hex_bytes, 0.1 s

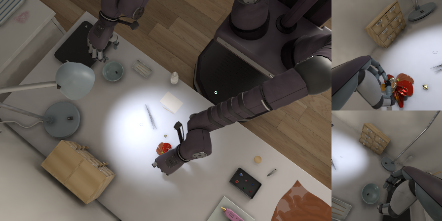R -212 887 397, 0 100 -1, -67 0 -74, 40, tips 15 14 140, 21 70 141, 4 69 140, -12 70 136, -28 73 121. L 5 998 -4, 0 100 0, 86 0 52, 7, tips 16 -25 122, 16 -57 123, 7 -37 66, -9 -36 58, -23 -35 52. Camera 1034, 0 98 19, 100 0 0

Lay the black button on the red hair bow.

800800800800800800A5E800800800800800800800800800800800800800800800800800800800800800FFF800800800800800800800800800800800800800800800
